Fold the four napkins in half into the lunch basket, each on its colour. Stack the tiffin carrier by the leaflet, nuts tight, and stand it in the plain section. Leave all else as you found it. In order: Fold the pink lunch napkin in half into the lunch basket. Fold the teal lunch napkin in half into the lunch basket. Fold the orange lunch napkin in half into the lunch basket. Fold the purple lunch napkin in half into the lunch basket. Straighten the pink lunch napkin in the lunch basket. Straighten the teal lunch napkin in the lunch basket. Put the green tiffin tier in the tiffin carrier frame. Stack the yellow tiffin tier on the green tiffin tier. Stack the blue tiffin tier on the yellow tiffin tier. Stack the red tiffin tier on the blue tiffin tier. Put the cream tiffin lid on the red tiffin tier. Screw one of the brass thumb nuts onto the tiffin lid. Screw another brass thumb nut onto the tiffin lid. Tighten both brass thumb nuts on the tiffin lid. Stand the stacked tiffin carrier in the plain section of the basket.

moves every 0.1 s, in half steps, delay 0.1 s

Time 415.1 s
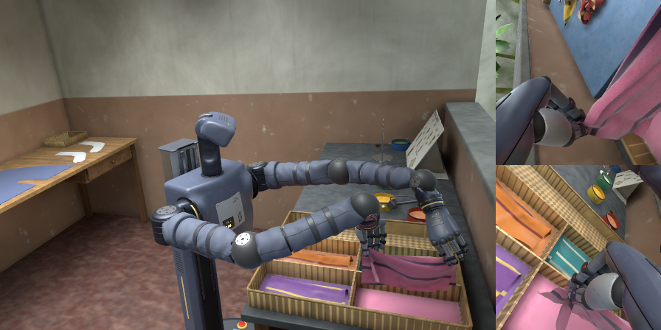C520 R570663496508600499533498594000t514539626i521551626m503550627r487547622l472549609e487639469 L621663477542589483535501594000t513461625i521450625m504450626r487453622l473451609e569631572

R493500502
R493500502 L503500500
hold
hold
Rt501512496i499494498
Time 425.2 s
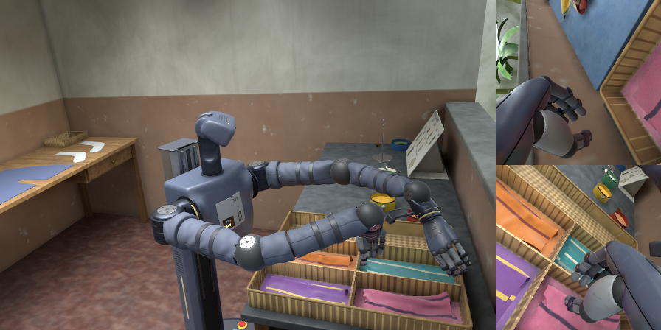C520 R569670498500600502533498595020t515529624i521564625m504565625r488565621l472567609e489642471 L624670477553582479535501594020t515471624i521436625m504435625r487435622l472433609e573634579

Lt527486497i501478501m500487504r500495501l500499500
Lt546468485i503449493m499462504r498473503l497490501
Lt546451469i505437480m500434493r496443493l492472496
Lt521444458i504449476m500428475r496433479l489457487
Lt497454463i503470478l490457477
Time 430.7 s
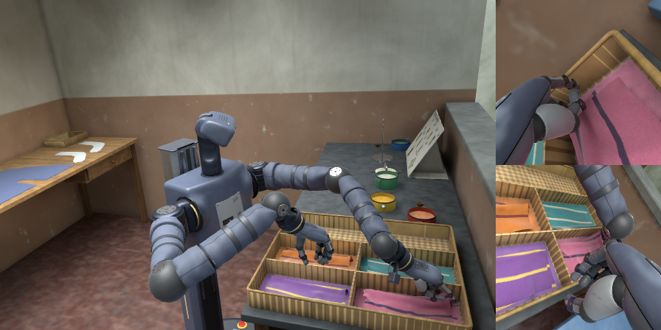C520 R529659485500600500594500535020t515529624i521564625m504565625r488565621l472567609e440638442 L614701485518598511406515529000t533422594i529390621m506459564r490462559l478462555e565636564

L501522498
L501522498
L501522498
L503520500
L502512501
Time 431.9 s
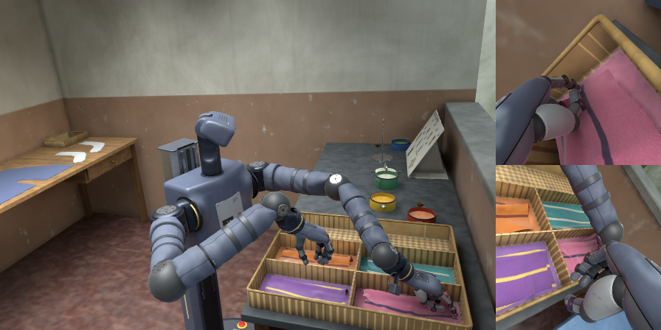C520 R529659485500600500594500535020t515529624i521564625m504565625r488565621l472567609e440638442 L614709484518598511405515529000t533422594i529390621m506459564r490462559l478462555e564641562

L501508498
L500508500
L500504500
hold
hold
hold
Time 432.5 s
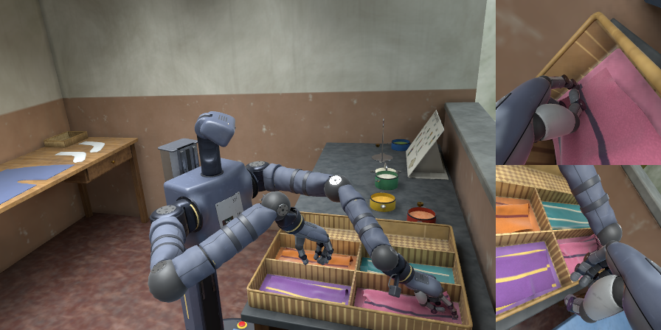C520 R529659485500600500594500535020t515529624i521564625m504565625r488565621l472567609e440638442 L614711484519598511405515529000t533422594i529390621m506459564r490462559l478462555e564642562

hold
L498500496
L496500492i500501501
L496500489
L497500488
L498502489i500502500
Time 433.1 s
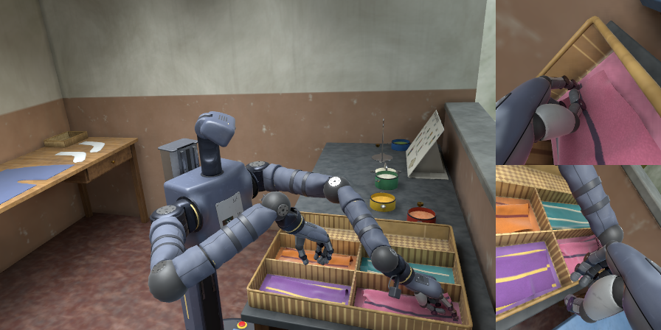C520 R529659485500600500594500535020t515529624i521564625m504565625r488565621l472567609e440638442 L614710482519598511405515529000t533422594i529389622m506459564r490462559l478462555e563643560

L497502490
L496502489
L496502489
L496502489
L496502489
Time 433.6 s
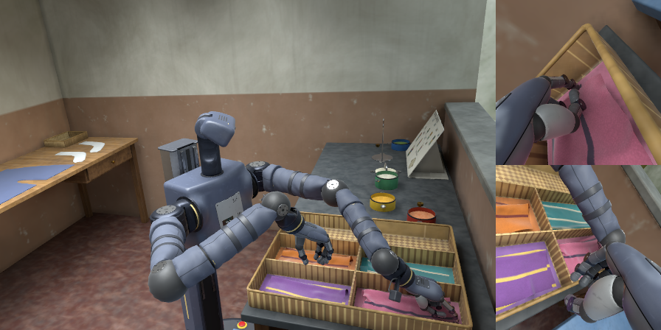C520 R529659485500600500594500535020t515529624i521564625m504565625r488565621l472567609e440638442 L613711479519598511405515529000t533422594i528390621m506459564r490462559l478462555e561644557

L496500489
L496500489
L496500489i501502501
L496500489
L496500489i501501501
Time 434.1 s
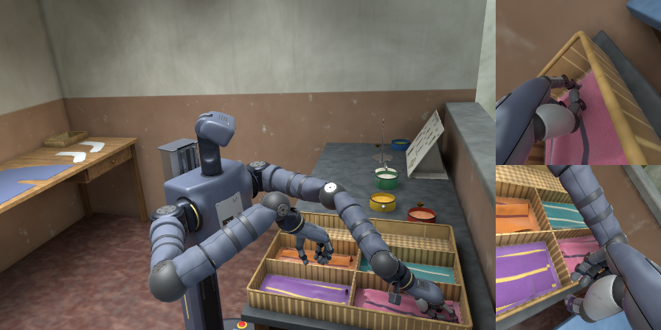C520 R529659485500600500594500535020t515529624i521564625m504565625r488565621l472567609e440638442 L612710476519598511405515529000t533422594i529390621m506459564r490462559l478462555e558646555

L496502489
L497502488
L496502489
L498502493
Li501501500
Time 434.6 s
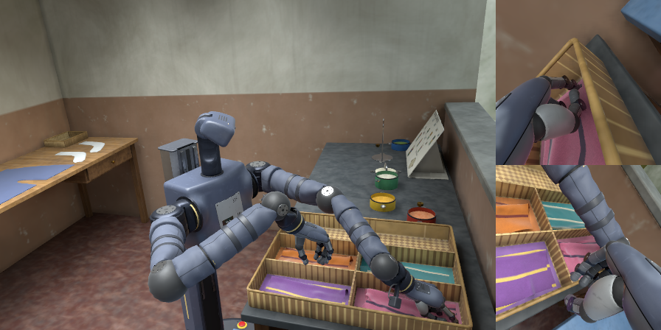C520 R529659485500600500594500535020t515529624i521564625m504565625r488565621l472567609e440638442 L610711473519598511405515529000t533422594i529390622m506459564r490462559l478462555e555647551

Li501502500
hold
Li500502500
L502494501
L502484501
L500480500
Re500498500 L500480500i500499500e505496506
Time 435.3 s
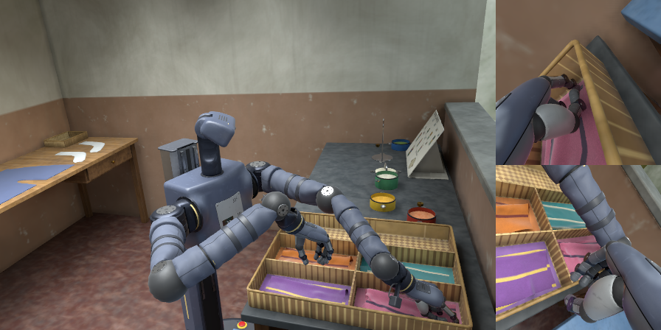C520 R529659485500600500594500535020t515529624i521564625m504565625r488565621l472567609e440638442 L611709473518598511405515529000t533422594i529391621m506459564r490462559l478462555e555647551

L499480502e507498508
Re500504500 L499478504
L498460516499502504500e524468528
L497442530496504509500e541448551
R499496502500500500500 L497428538493504510500
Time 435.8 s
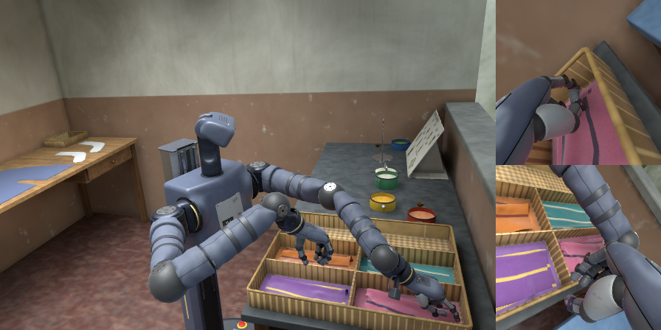C520 R529659485500600500593500535020t515529624i521564625m504565625r488565621l472567609e440638442 L610703475517598511405513530000t533422594i529390621m506459564r490462559l478462555e559644555

R499500502 L491434541494502511500
L493430540496502512500
L493432540496504512500
L493432540494504511500
L494432541494502511500e517460553
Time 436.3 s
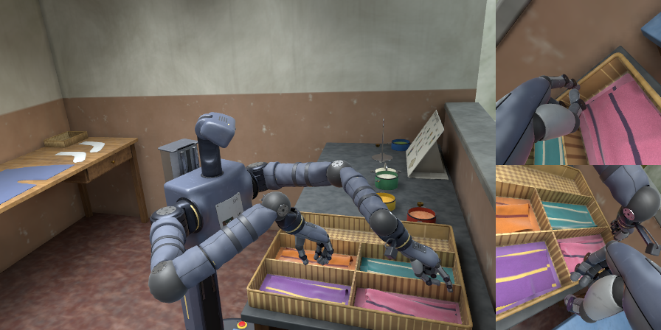C520 R529659485500600500593500536020t515529624i521564625m504565625r488565621l472567609e440638442 L608684485508600505406507532000t533422594i529390621m506459564r490462559l478462555e568631571

L493432540496502512500
L494436535497504510500
L494460521498502506500
hold
R500500500
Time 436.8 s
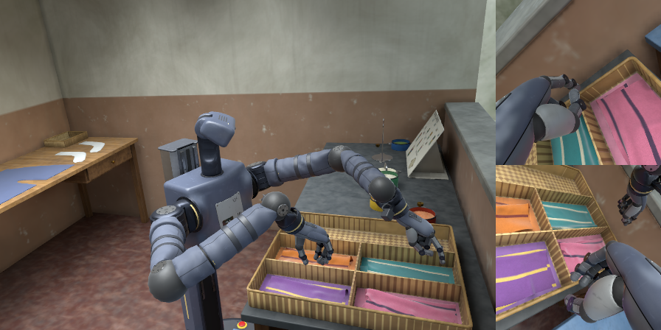C520 R529659485500600500593500535020t515529624i521564625m504565625r488565621l472567609e440638442 L606668494500600500406500534000t533422594i529390621m506459564r490462559l478462555e572623583

hold
L502500501
hold
Rt504502500i500505501m500501501
Rt526513498i502526501m500513504r499506502l500501500
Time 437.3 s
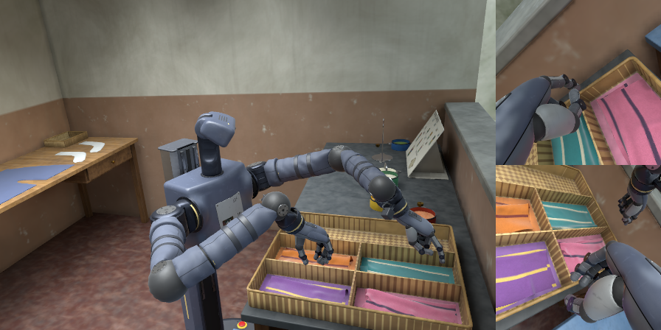C520 R529659485500600500594500535020t515529624i521564625m504565625r488565621l472567609e440638442 L606668494500600500406500534000t533422594i529390621m506459564r490462559l478462555e572623583

Rt545532485i503551492m500545503r498528503l496511500
Rt546548469i505565477m500573487r496557494l491529495
Rt522556457i504550475m501569476r496567478l489544485
Rt497546463i502525483m501544474r497546478l490542478
Rt487529476i501508492r499521485l496526482
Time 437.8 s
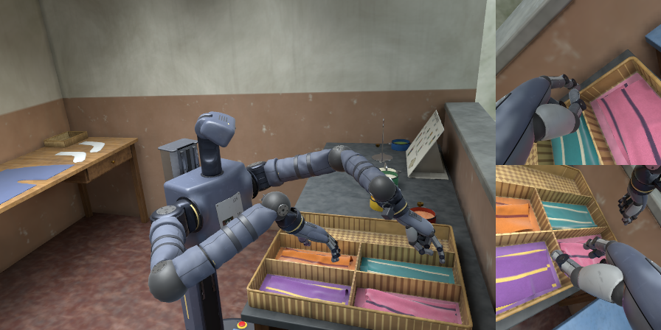C520 R529659485500600500593500535043t569575597i526632609m504635618r484619618l464595605e440638442 L606668494500600500406500534000t533422594i529390621m506459564r490462559l478462555e572623583

Rt496510490i500501499m500504496
Rt496499503i501493506m500475517r501492507l500501499
Rt494489513i502486512m500419518r503452519l503477515
Rt484482518i502475517m501393479r506408497l512434510
Rt478482515i502480512m501420442r506410451l518420477
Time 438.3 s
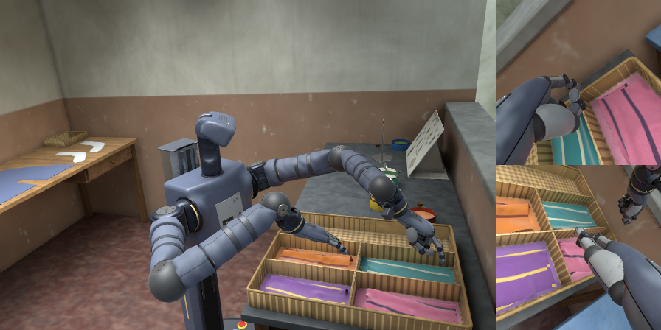C520 R529659485500600500593500535012t556599580i527632608m504620623r484625614l460616592e440638442 L606668494500600500406500534000t533422594i529390621m506459564r490462559l478462555e572623583

Rt481489507i501487507r504449440l512444454
Rt488495502i500494503r501489458l508481457
Rt497497501m500501493l503500481
Rt500496502i500498501m500500497r500500495
R513506510500494500500t501497501l500500498 L501496518
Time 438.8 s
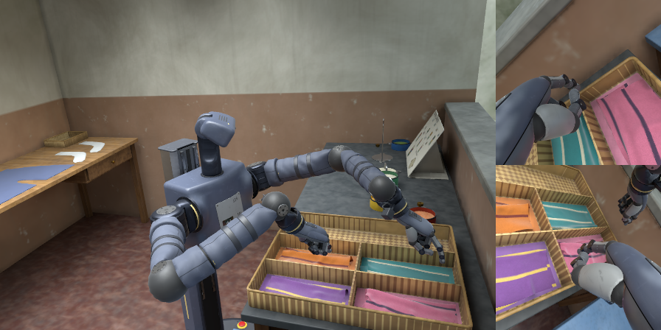C520 R529659485500600500594500535000t533581594i529611621m505540565r490538561l478537556e440638442 L606668494500600500406500534000t533422594i529390621m506459564r490462559l478462555e572623583

R534514528500482500500l500500499 L505486549
R550522543500474500500t500499499 L512478574
R554524548500472500500t499499499 L515476584e514486581
R552524547500472500500 L512476584e510486580
R551524546500472500500 L510474580e505492579
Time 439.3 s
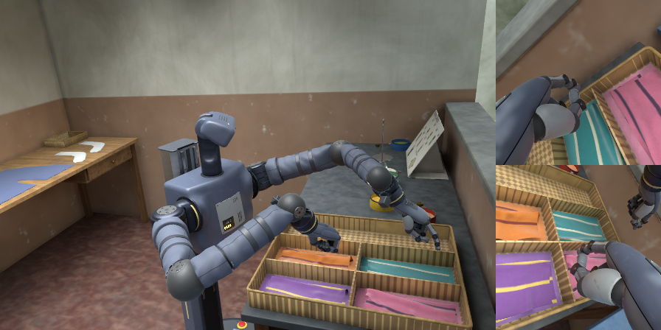C520 R538663492499600500586500550000t533578594i529610621m505540564r490537558l478537554e452641445 L608665507500600500406500534000t533422594i529390621m506459564r490462559l478462555e575621596

R553524545500472500500 L510476580e502498577
R556522545501474498500 L510474583e499498577
R556524545501474498500 L510476583e495500576
R553524545500472500500 L510476583e493504575
R550526543501474498500 L507480583502502501500e491508576
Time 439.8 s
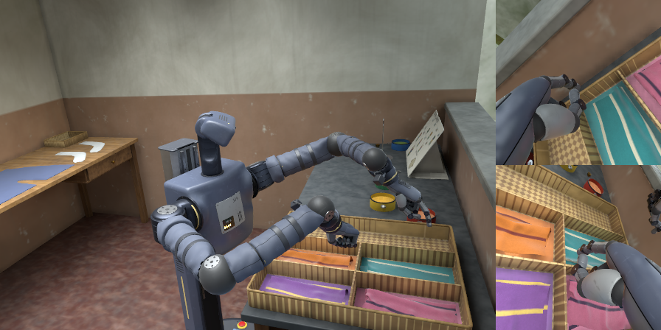C520 R553669505499600501571500571000t533578594i529610621m505540564r490537558l478537554e470644454 L611658529500600500406500534000t533422594i529390621m506459564r490462559l478462555e575620618

R543530540504482498500 L503480582502506501500
R538534536507486500500 L499482582500508500500
R538534533507486500500 L497480578500510500500
R538536533507488500500 L497482578502510501500
R535534536507488500500 L498480579502510501500
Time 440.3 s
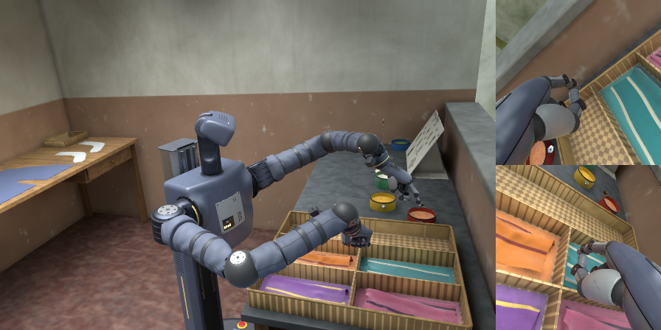C520 R565678515498600505556497582000t533578594i529610621m505540564r490537558l478537554e483649465 L612653551500600500408500539000t533422594i529390621m506459564r490462559l478462555e572624638

R535534536507486500500 L500478580500510500500
R535534536506486499500e538510549 L500478580499508502500
R537536538506486499500e535498549 L498480579500508500500
R537536538507488500500e537488553 L497482580502510501500
R528526526504490501500e528490546 L497486563502508501500
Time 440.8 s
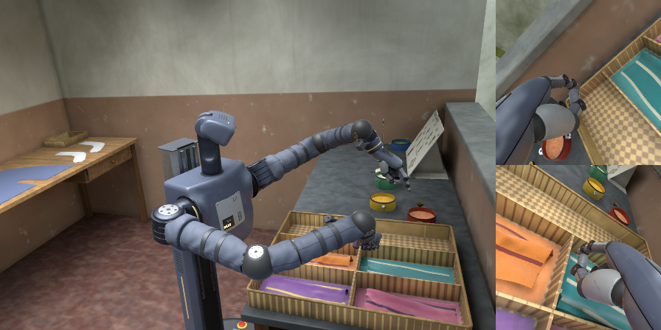C520 R575687525496599511545492589000t533578594i529610621m505540564r490537558l478537554e493653478 L612647573500600500412500547000t533422594i529390621m506459564r490462559l478462555e564630655

R514510511e515494524 L498492529
R502502501
R498500496
hold
hold
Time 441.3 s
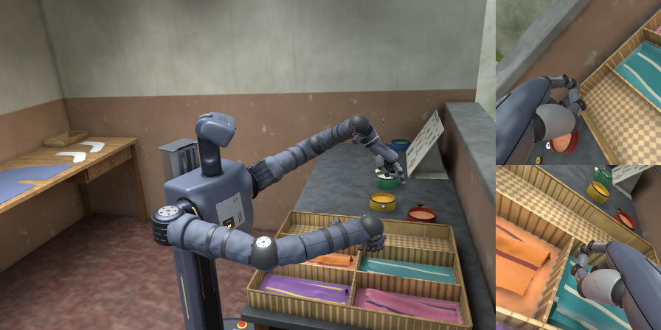C520 R578691529495599512541491591000t533578594i529610621m505540564r490537558l478537554e497651484 L611645581500600500413500550000t533422594i529390621m506459564r490462559l478462555e562633659

hold
R502500501 L502502501
L502500501
hold
hold
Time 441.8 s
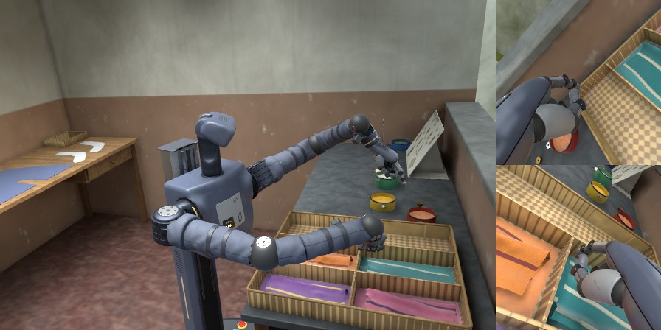C520 R579691529495599512542491590000t533578594i529610621m505540564r490537558l478537554e497651484 L612646581500600501413499550000t533422594i529390621m506459564r490462559l478462555e562633659

hold
R500512497e497500498
R498526496e498500496
R499532494e498506499
R502532494e500514503
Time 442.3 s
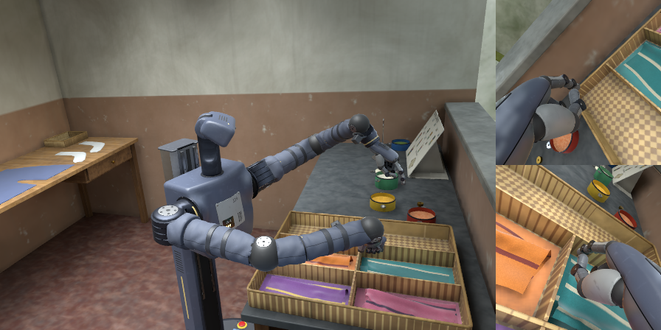C520 R579693529496599512542491590000t533578594i529610621m505540564r490537558l478537554e497651483 L612645581500600500413500550000t533422594i529390621m506459564r490462559l478462555e561633659

R502532494e499516502
R499532494
R499530492
R500532493
R501530496
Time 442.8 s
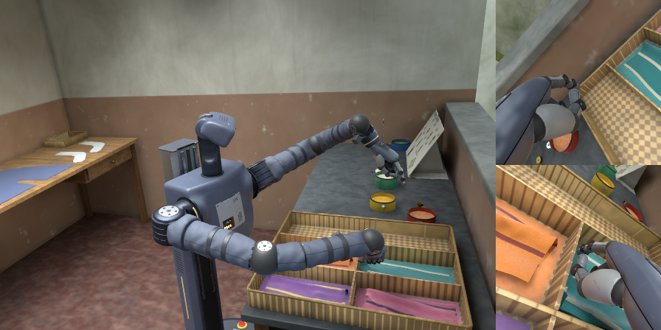C520 R579702527495599512542491590000t533578594i529610621m505540564r490537558l478537554e497655484 L612645581500600500413500550000t533422594i529390621m506459564r490462559l478462555e562633659

R500528497
R500518497
hold
hold
hold
hold
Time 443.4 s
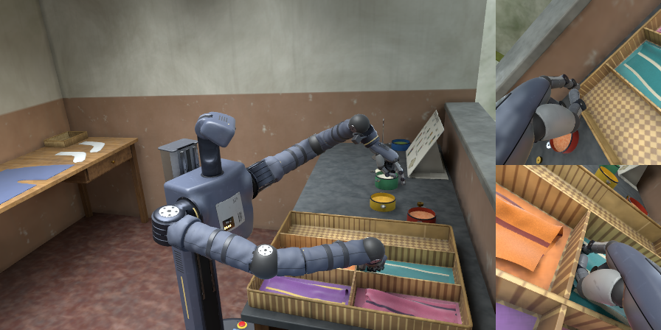C520 R579708526495599512542491590000t533578594i529610621m505540564r490537558l478537554e497659485 L612645581500600500413500550000t533422594i529390621m506459564r490462559l478462555e562633659

hold
R500500497
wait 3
R498502499
R498506499
R501510498
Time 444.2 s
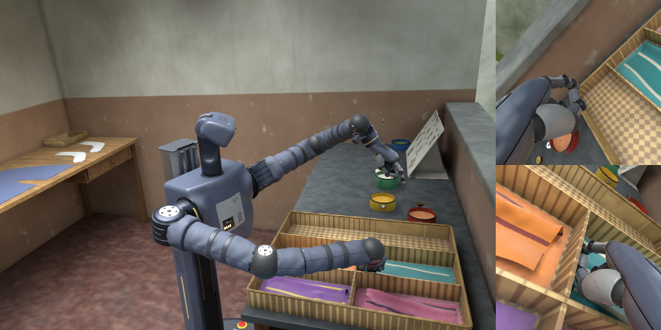C520 R579708526495599512542491590000t533578594i529610621m505540564r490537558l478537554e497659485 L612645581500600500413500550000t533422594i529390621m506459564r490462559l478462555e562633659

R501510498
R500508500
R500506500
R500504500
hold
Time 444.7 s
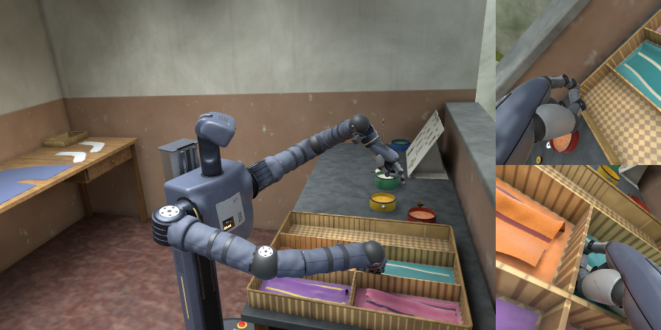C520 R579710526495599512542491590000t533578594i529610621m505540564r490537558l478537554e497660485 L612645581500600500413500550000t533422594i529390621m506459564r490462559l478462555e562633659

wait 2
R502500504i500499500
R504500508
R504500511500500500500
R503500510i499500500
R503500510
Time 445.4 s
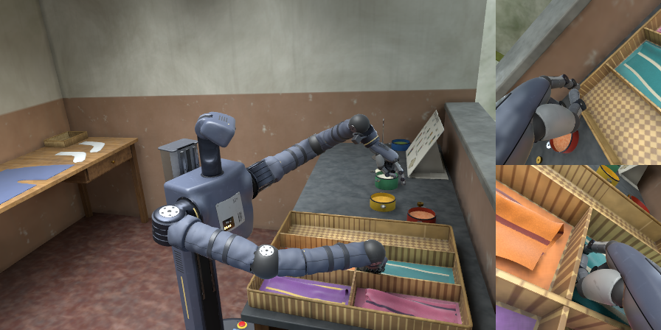C520 R580710527495599513542490590000t533578594i529609621m505540564r490537558l478537554e497660487 L612645581500600500413500550000t533422594i529390621m506459564r490462559l478462555e562633659

R503500510
R504500511
R504500511
R503500512
R503500512
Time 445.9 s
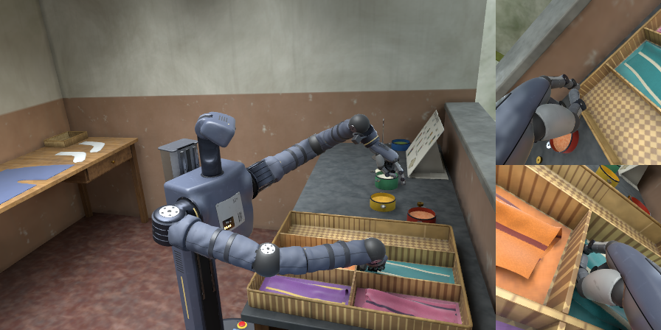C520 R581710530495599513542490590000t533578594i528610621m505540564r490537558l478537554e498660489 L612645581500600500413500550000t533422594i529390621m506459564r490462559l478462555e562633659

R503500510i501500500
R503500510
R503500510
R503500510
R503500510
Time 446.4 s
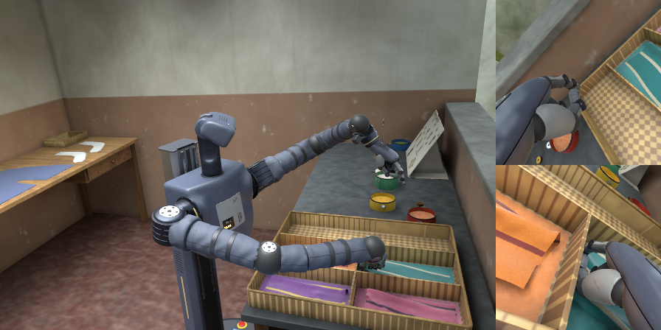C520 R582710533495599513542490590000t533578594i529610621m505540564r490537558l478537554e499660491 L612645581500600500413500550000t533422594i529390621m506459564r490462559l478462555e562633659

R503500510
hold
R500500503
hold
hold
R500492500
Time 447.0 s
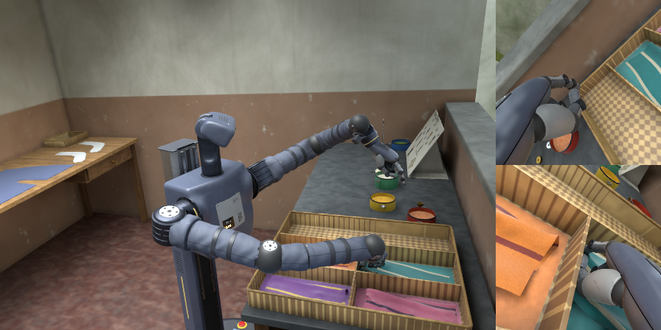C520 R582710535496599513542490590000t533578594i529610621m505540564r490537558l478537554e500660493 L612645581500600500413500550000t533422594i529390621m506459564r490462559l478462555e562633659

R500484500
R500480500
R500480500e501482496
R500480500
R501478498
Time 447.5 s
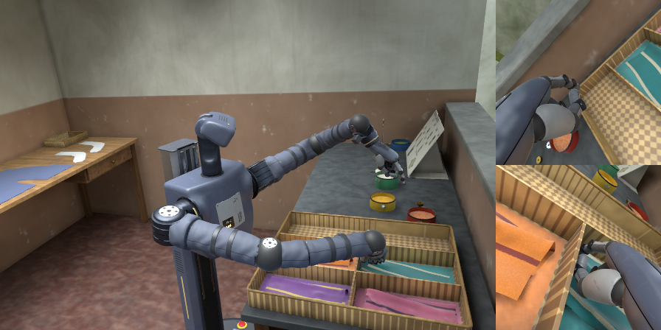C520 R582706535496599512542491590000t533578594i529610621m505540564r490537558l478537554e500658492 L612645581500600500413500550000t533422594i529390621m506459564r490462559l478462555e562633659

R504460491497506500500
R508440483496512499500
R507430478494514498500
R506430479493514500500
R510430477493514500500
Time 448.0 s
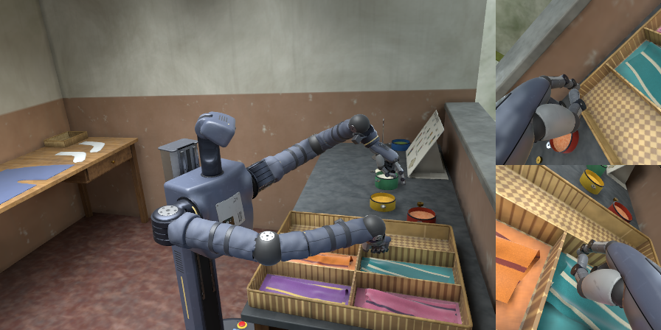C520 R584693531497600509549493587000t533578594i529610621m505540564r490537558l478537554e500650488 L612645581500600500413500550000t533422594i529390621m506459564r490462559l478462555e562633659

R513430480494512498500e501448498
R511430478494512498500
R507432480493514500500
R507434480493514500500
R509434482493512500500
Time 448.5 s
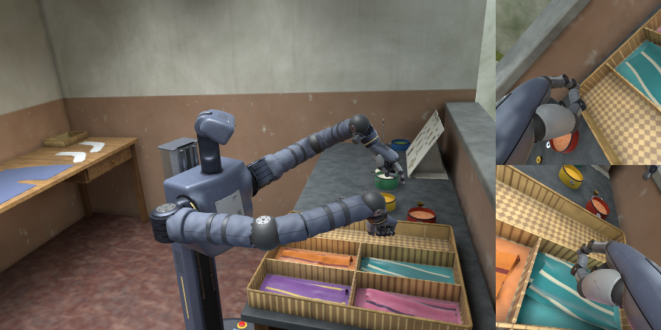C520 R587674525499600503559498580000t533578594i529610621m505540564r490537558l478537554e499638487 L611646581500600500413499550000t533422594i529390621m506459564r490462559l478462555e561632660

R506458489496508499500
hold
R500500497
hold
hold
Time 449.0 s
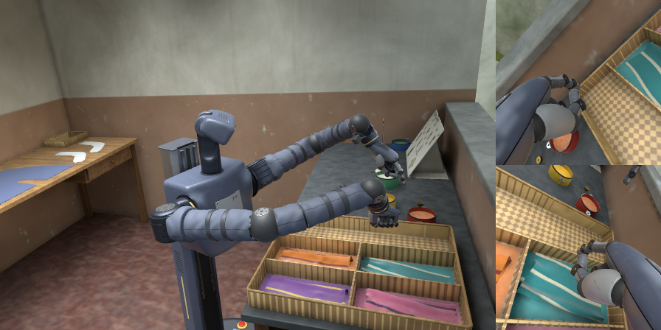C520 R588667523499600501563500578000t533578594i529610621m505540564r490537558l478537554e499632488 L612645581500600500413499550000t533422594i529390621m506459564r490462559l478462555e561632660

hold
Rt500498503i499501499m500500501
Rt500480521i498507497m500501514r500498504l501500501
Rt496442533i495514492m500520541r499506532l501497514
Rt486403516i494517488m499560549r497541555l498516544
Rt483408494i494513489m499581532r494580546l493560546
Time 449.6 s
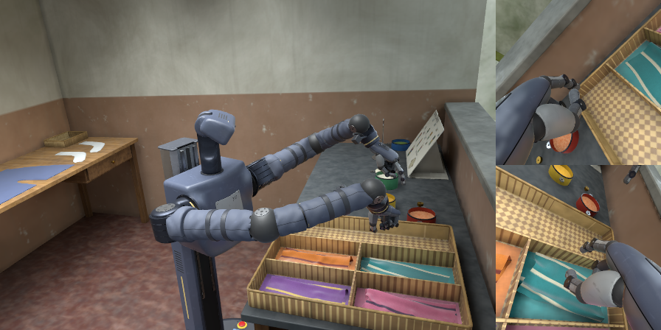C520 R588667523499600501563500578024t531544622i526619616m505547592r489536577l479534563e499632488 L612645581500600500413500550000t533422594i529390621m506459564r490462559l478462555e561632660

Rt487439481m499566506r499588514l490586517
Rt494474484m499534494r500557491l494570489
Rm500516493l498531482
Rr501506496l500509491
Rt500499499l500505494
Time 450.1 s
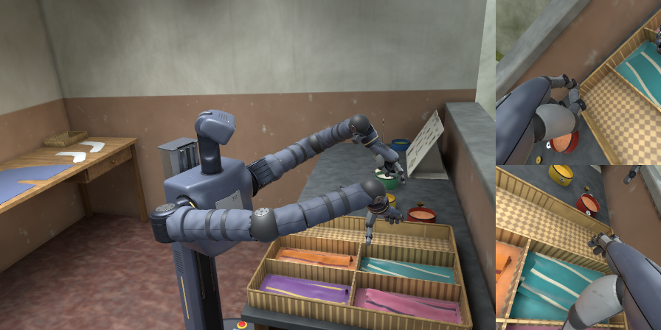C520 R588667523499600501563500578096t515464607i521629607m504628610r487629605l470620589e499632488 L612645581500600500413500550000t533422594i529390621m506459564r490462559l478462555e561632660

Rr500502499 Lt500506509i499497499m500500504
Rt499500498l500502497 Lt500536528i497490495m500494525r500501512l500501502
Rt500500499 Lt493575530i494484490m499466548r498484544l500499527
Lt486599507i493484488m498422542r496439555l496469550
Lt483580488i495489491m499421521r496410533l490425536
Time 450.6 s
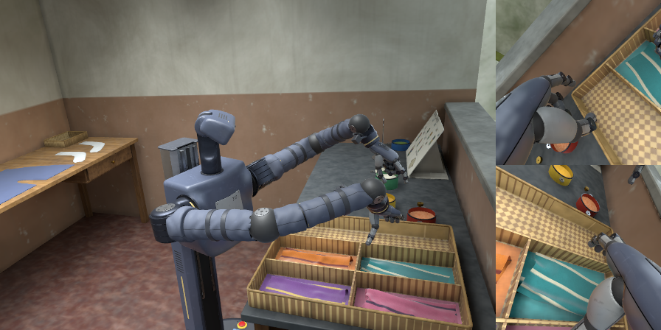C520 R588667523499600501563500578096t515464606i521629607m504630608r487631604l470623586e499632488 L612645581500600500413500550045t530471626i525378614m505444602r489459588l479465570e561632660

Lt489547480r499427505l492417505
Li499498498m500478493l497446484
Lm500490495r501486492l501482487
Lt500502498l500492492
Ll499494493 B500500501
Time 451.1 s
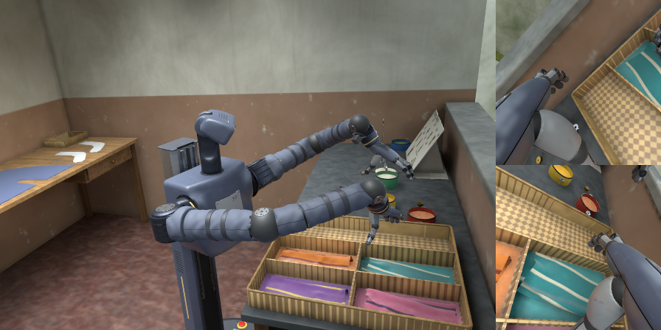C520 R588667523499600501563500578096t515464606i521629607m504630608r487631604l470623586e499632488 L612645581500600500413500550096t516536607i521370607m504371609r487372606l470380589e561632660

B500500504
Lt497500499 B500500509
Lt499500500 B500500515
L499500502t499500500 B500500521
R500498503 B500500527
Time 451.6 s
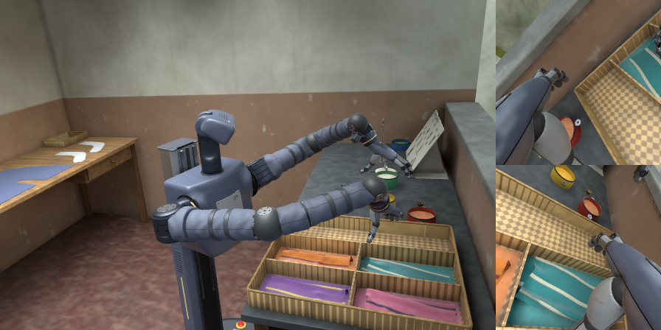C520 R589667527499600501561500580096t515464606i521629607m504630608r487631604l470623586e501632489 L611645586500600501412499547096t515536607i521370607m504369608r487369604l469375583e559632663

L499500502 B500500531
B500500536
R499500502 L499500502 B500500541
B500500546
B500500550
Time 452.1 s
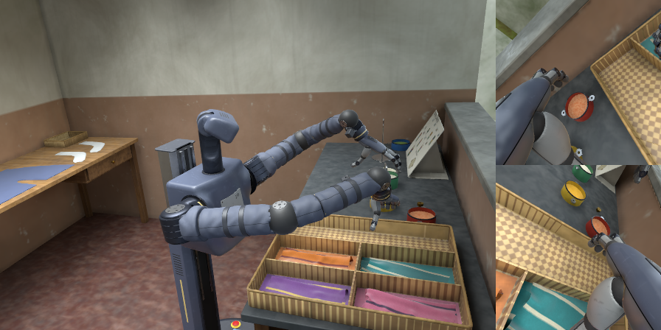C520 R595667547499600501550500587096t515464606i521629607m504630608r487631604l470623585e511632497 L609646608500600500406499535096t515536607i521370607m504369608r487369604l469375583e548632676

L499500502 B500500554
B500500558
L499498502 B500500562
B500500566
B500500569
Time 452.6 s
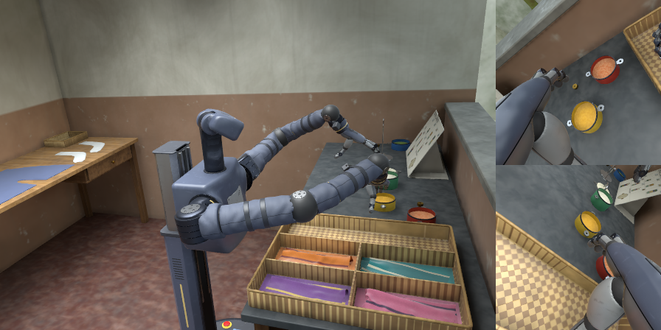C520 R598667579499600500530500595096t515464606i521629607m504630608r487631604l470623585e527632512 L598646642499600500401499514096t515536607i521370607m504369608r487369604l469375583e525632695

R499500502 B500500573
B500500576
B500500578
B500500580
B500500582
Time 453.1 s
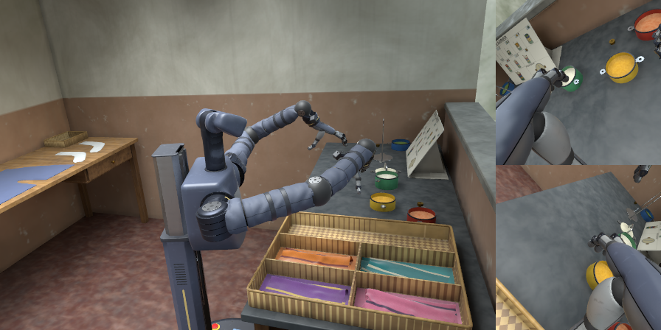C520 R591667621499600500502500600096t515464606i521629607m504630608r487631604l470624585e542632536 L574646682499600500401499486096t515536607i521370607m504369608r487369604l469375583e490632711

B500500584
L497500500 B500500585
B500500587
B500500588
B500500588
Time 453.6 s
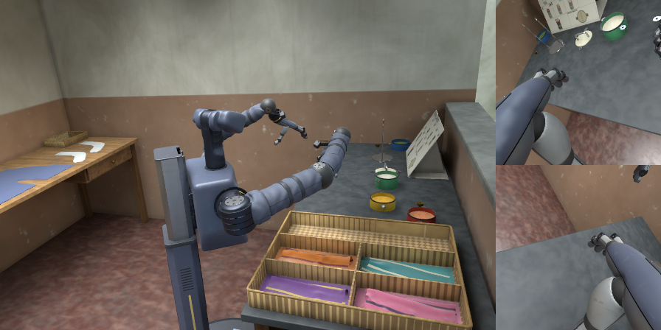C520 R570667664499600500471500596096t515464606i521629607m504630608r487631604l470624585e550632568 L535646717499600500410499456096t515536607i521370607m504369608r487369604l469375583e446632718

B500500587
R500498500 B500500587
B500500587
B500500586
B500500584
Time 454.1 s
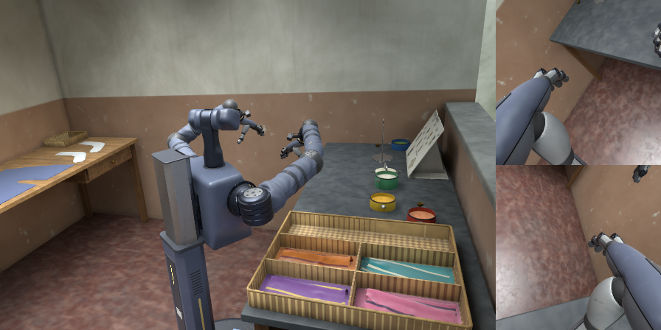C520 R536667699499600499441500581096t515464606i521629607m504630608r487631604l470624585e547632601 L485646737500600500429499429096t515536607i521370607m504369608r487369604l469375583e401632710

B500500582
B500500581
B500500579
B500500576
B500500572
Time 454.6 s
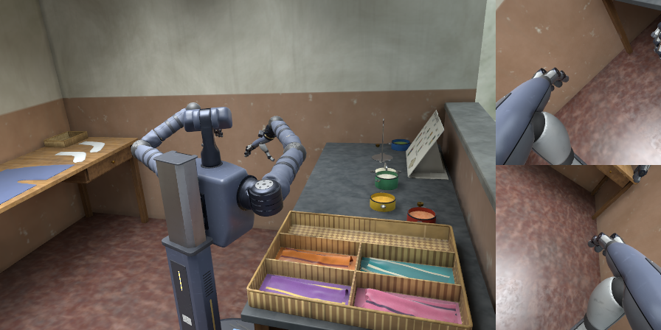C520 R495667720500600499420500560096t515464606i521629607m504630608r487631604l470624584e535632631 L436646741500600500454499411096t515536607i521370607m504369608r487369604l469375583e363632690

L503498500 B500500569
B500500566
R501500498 B500500563
R501500498 B500500559
B500500554
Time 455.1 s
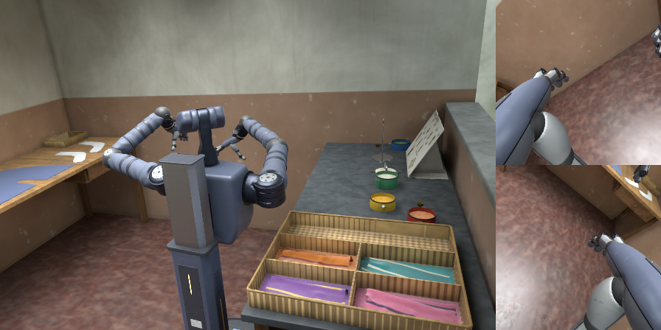C520 R458667728500600499407500538096t515464606i521629607m504630608r487631604l470624584e519632651 L395645733500600500477500403096t515536607i521370607m504369608r487369604l469375583e337632665

R503500500 B500500550
L503500500 B500500545
B500500541
B500500536
B500500531
